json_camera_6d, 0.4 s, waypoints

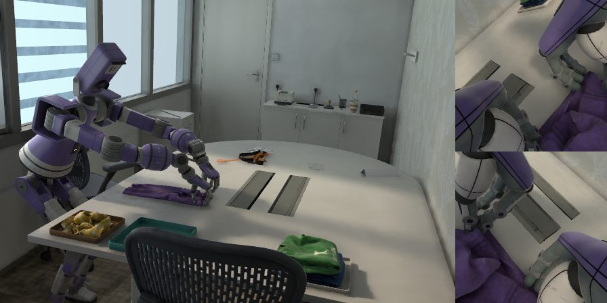R -124 229 2092, -7 96 26, 100 6 7, 28, tips 15 24 125, 21 68 125, 4 68 125, -13 67 122. L -90 192 2195, -6 96 26, -80 -20 57, 0, tips 16 -39 125, 22 -51 126, 6 -50 126, -13 -47 122. Base. Camera 782, 6 -96 -26
{"right": {"position": [-0.124, 0.229, 2.092], "rotation": [-0.056, -0.261, 0.964, 0.996, 0.055, 0.072], "gripper": 0.028, "thumb": [0.015, 0.024, 0.125], "index": [0.021, 0.068, 0.125], "middle": [0.004, 0.068, 0.125], "ring": [-0.013, 0.067, 0.122]}, "left": {"position": [-0.090, 0.192, 2.195], "rotation": [-0.599, 0.175, -0.781, -0.799, -0.198, 0.568], "gripper": 0.000, "thumb": [0.016, -0.039, 0.125], "index": [0.022, -0.051, 0.126], "middle": [0.006, -0.050, 0.126], "ring": [-0.013, -0.047, 0.122]}, "base": [0.000, 0.000, 0.000]}

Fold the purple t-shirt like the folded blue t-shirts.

{"right": {"position": [-0.125, 0.234, 2.094], "rotation": [-0.055, -0.261, 0.964, 0.996, 0.055, 0.072], "gripper": 0.003, "thumb": [0.015, 0.032, 0.124], "index": [0.021, 0.059, 0.126], "middle": [0.004, 0.060, 0.125], "ring": [-0.013, 0.057, 0.122]}, "left": {"position": [-0.089, 0.192, 2.195], "rotation": [-0.599, 0.174, -0.781, -0.799, -0.198, 0.568], "gripper": 0.000, "thumb": [0.018, -0.070, 0.110], "index": [0.019, -0.033, 0.118], "middle": [0.005, -0.040, 0.121], "ring": [-0.013, -0.047, 0.122]}, "base": [0.000, 0.000, 0.000]}
